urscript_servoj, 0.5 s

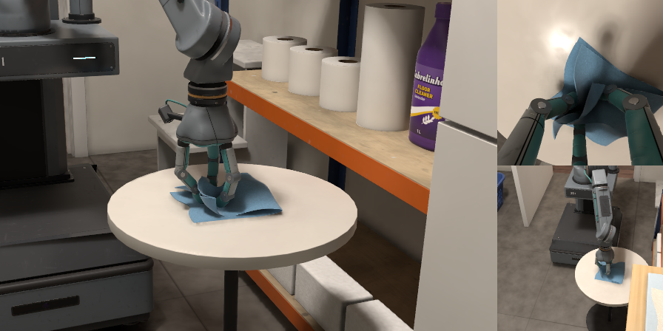R joints -20 70 66 -13 51 -82, 648 216 485, 0 0 -100, 3 100 0, 27, tips 0 -9 147, 24 14 147, -25 13 148. Torso joints 272. Camera 1645 -152 896, -87 38 -32, 39 92 3
servoj([-0.3491, 1.2212, 1.1494, -0.2294, 0.8970, -1.4293])
rq_move(207)
set_thumb([0.000, -0.009, 0.147])
set_index([0.024, 0.014, 0.147])
set_middle([-0.025, 0.013, 0.148])
set_torso([0.272])

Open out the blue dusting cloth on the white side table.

servoj([-0.3492, 1.2024, 1.1611, -0.2356, 0.9071, -1.4301])
rq_move(214)
set_thumb([0.000, -0.008, 0.146])
set_index([0.022, 0.013, 0.147])
set_middle([-0.021, 0.012, 0.147])
